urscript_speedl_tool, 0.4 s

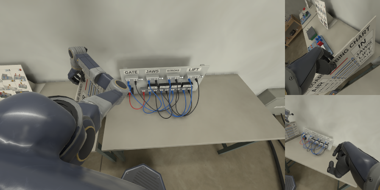R 584 240 10, -39 90 21, -7 -26 96, 10, tips 18 30 106, 17 65 108, 7 44 74, -10 40 66, -21 39 59. L -409 544 545, 16 99 2, 99 -16 -6, 0, tips 17 -42 123, 23 -55 125, 3 -51 125, -12 -48 121, -27 -51 110. Base. Head 28 52. Camera 1673, 0 79 61, 100 0 0

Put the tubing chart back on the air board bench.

speedl(in_tool([0.000, -0.001, 0.000, 0.00, 0.00, 0.00]), a=5) # right
rq_move(230) # right
set_thumb([0.000, 0.000, 0.000]) # right
set_index([0.000, 0.000, 0.000]) # right
set_middle([0.000, 0.000, 0.000]) # right
set_ring([0.000, 0.000, 0.000]) # right
set_little([0.000, 0.000, 0.000]) # right
speedl(in_tool([-0.151, -0.010, -0.073, 0.12, -0.03, 0.13]), a=5) # left
rq_move(255) # left
set_thumb([-0.002, 0.001, 0.000]) # left
set_index([0.000, 0.000, 0.000]) # left
set_middle([0.000, 0.000, 0.000]) # left
set_ring([0.000, -0.003, 0.000]) # left
set_little([0.000, 0.000, 0.000]) # left
set_base([0.000, 0.000, 0.000])
set_head([0.00, 0.00])
